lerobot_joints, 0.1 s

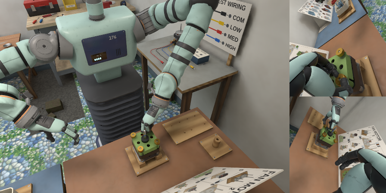R joints 41 86 -26 121 122 -71 3, 423 -254 212, 0 0 -100, 51 86 0, 65, tips 12 1 104, 20 78 105, 5 79 105. L joints 121 43 -130 114 37 -9 83, 445 32 115, 0 0 -100, -45 89 0, 4, tips 23 -28 90, 15 -52 93, 5 -38 53. Torso joints 245. Base. Camera 833 -146 664, -69 30 -66, 43 90 -5
{"right_j1.pos": 41.1, "right_j2.pos": 85.6, "right_j3.pos": -25.9, "right_j4.pos": 121.3, "right_j5.pos": 121.5, "right_j6.pos": -70.6, "right_j7.pos": 3.0, "right_grip.pos": 80, "right_thumb_x.pos": 12.2, "right_thumb_y.pos": 1.1, "right_thumb_z.pos": 103.9, "right_index_x.pos": 20.2, "right_index_y.pos": 78.3, "right_index_z.pos": 105.3, "right_middle_x.pos": 5.0, "right_middle_y.pos": 78.5, "right_middle_z.pos": 104.9, "left_j1.pos": 121.0, "left_j2.pos": 43.0, "left_j3.pos": -130.1, "left_j4.pos": 113.9, "left_j5.pos": 37.1, "left_j6.pos": -9.5, "left_j7.pos": 83.4, "left_grip.pos": 5, "left_thumb_x.pos": 23.1, "left_thumb_y.pos": -28.0, "left_thumb_z.pos": 90.2, "left_index_x.pos": 14.5, "left_index_y.pos": -52.0, "left_index_z.pos": 93.1, "left_middle_x.pos": 5.4, "left_middle_y.pos": -37.7, "left_middle_z.pos": 52.9, "t1.pos": 244.8, "forward.pos": 0.0, "left.pos": 0.0, "turn_left.pos": 0.0}

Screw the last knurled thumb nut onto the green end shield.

{"right_j1.pos": 41.1, "right_j2.pos": 85.6, "right_j3.pos": -25.8, "right_j4.pos": 121.4, "right_j5.pos": 121.6, "right_j6.pos": -70.6, "right_j7.pos": 3.0, "right_grip.pos": 80, "right_thumb_x.pos": 12.2, "right_thumb_y.pos": 1.0, "right_thumb_z.pos": 103.9, "right_index_x.pos": 20.2, "right_index_y.pos": 78.8, "right_index_z.pos": 105.3, "right_middle_x.pos": 5.0, "right_middle_y.pos": 78.4, "right_middle_z.pos": 104.9, "left_j1.pos": 121.2, "left_j2.pos": 42.6, "left_j3.pos": -130.3, "left_j4.pos": 113.9, "left_j5.pos": 37.2, "left_j6.pos": -9.3, "left_j7.pos": 83.4, "left_grip.pos": 0, "left_thumb_x.pos": 18.5, "left_thumb_y.pos": -42.5, "left_thumb_z.pos": 81.7, "left_index_x.pos": 19.0, "left_index_y.pos": -34.0, "left_index_z.pos": 81.1, "left_middle_x.pos": 5.4, "left_middle_y.pos": -37.8, "left_middle_z.pos": 52.7, "t1.pos": 244.8, "forward.pos": 0.0, "left.pos": 0.1, "turn_left.pos": 0.0}
